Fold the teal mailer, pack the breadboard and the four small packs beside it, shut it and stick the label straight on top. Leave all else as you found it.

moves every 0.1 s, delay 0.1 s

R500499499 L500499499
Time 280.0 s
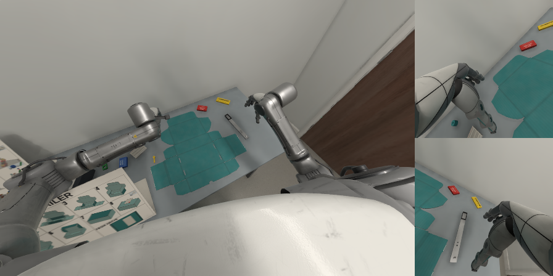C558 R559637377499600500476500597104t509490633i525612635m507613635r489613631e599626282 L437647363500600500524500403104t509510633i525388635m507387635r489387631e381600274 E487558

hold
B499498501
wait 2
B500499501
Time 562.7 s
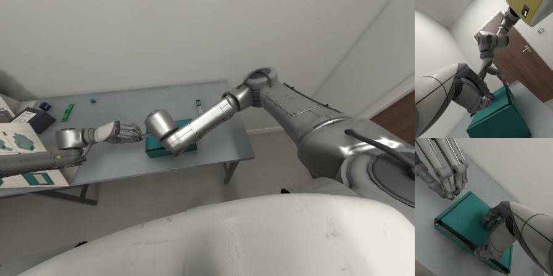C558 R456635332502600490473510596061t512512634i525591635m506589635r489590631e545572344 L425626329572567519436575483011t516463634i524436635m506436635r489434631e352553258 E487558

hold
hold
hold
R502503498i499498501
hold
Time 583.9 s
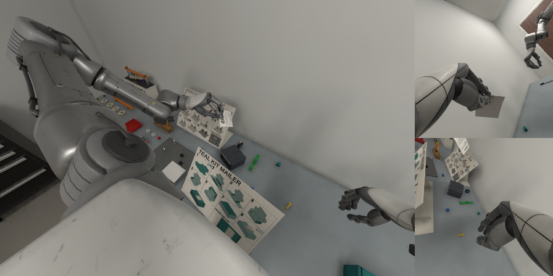C549 R609616277500600500495500600010t516537634i525564636m506563635r489564632e644538174 L512595367577563493437578505000t517458634i525446636m506443635r489449631e400526344 E543549

Lt498497499 E498500
Lt498497499 E481500
Lt498497499 E452500
Lt498497499 E421500
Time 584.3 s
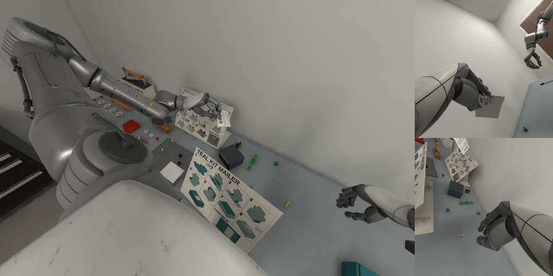C549 R607616281500600500491500600010t516537634i525564636m506563635r489564632e646538180 L507595367578563496437578503000t517458634i525446636m506443635r489449631e396526340 E541549

Lt498497499 E403500
Lt498497499 E407500
Lt498497499 E432500
Lt498497499
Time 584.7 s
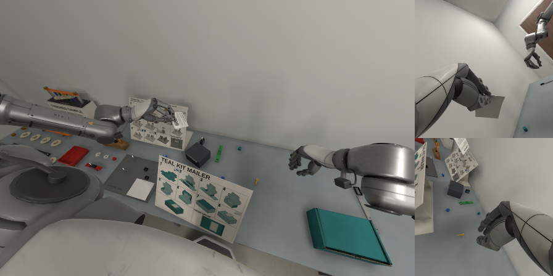C549 R581616316500600500455500589010t516537634i525564636m506563635r489564632e654538236 L456595360574563525441578479000t517458634i525446636m506443635r489449631e362526293 E519549

Lt498497499
Lt498497499
Lt498497499
Lt498497499
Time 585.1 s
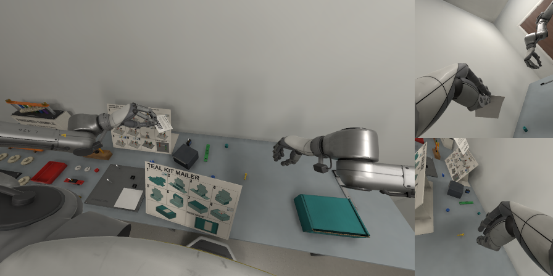C549 R573616323500600500448500585010t516537634i525564636m506563635r489564632e652538250 L445595355571563532443578474000t517458634i525446636m506443635r489449631e357526281 E514549

Lt498497499
Lt498497499
Lt498497499 B500498500
Lt498497499 B499493500
Lt498497499 B497486500
Lt498497499 B496479500
Lt498497499 B495473500
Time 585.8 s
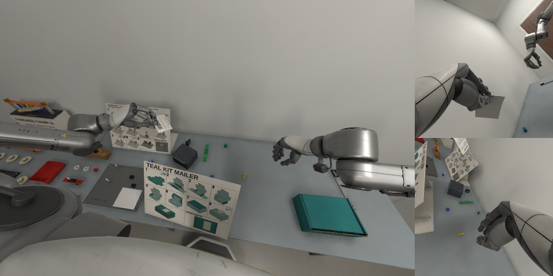C549 R573616323500600500448500585010t516537634i525564636m506563635r489564632e654537249 L445595355571563531443578474000t517458634i525446636m506443635r489449631e358526280 E514549

Lt498497499 B494467500
Lt498497499 B492461500
Lt498497499 B491455500
Lt498497499 B491449500
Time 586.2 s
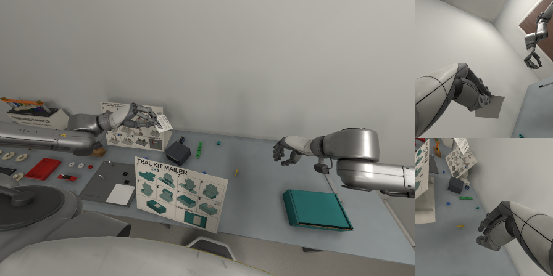C549 R573616323500600500448500585010t516537634i525564636m506563635r489564632e653537249 L445595355571563532443578474000t517458634i525446636m506443635r489449631e357526281 E514549

Lt498497499 B490445500
Lt498497499 B489441500
Lt498497499 B488437500
Lt498497499 B487433500
